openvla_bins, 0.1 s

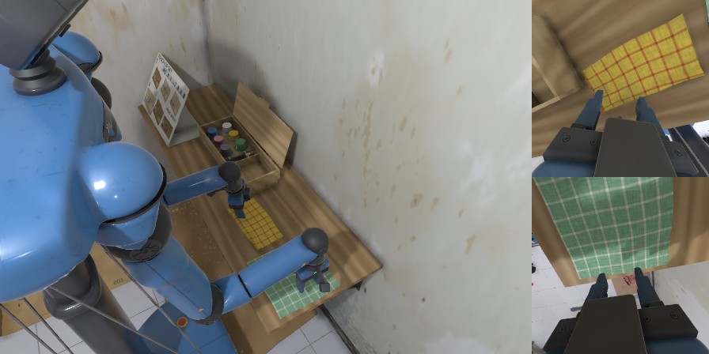R 131 328 1117, 1 70 71, 88 -34 33, 50. L -87 113 1344, 13 56 82, -10 83 -55, 60. Base. Camera 1900, -1 -71 -71

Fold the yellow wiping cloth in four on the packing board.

128 128 128 128 128 128 134 131 129 127 123 117 120 163 128 128 128
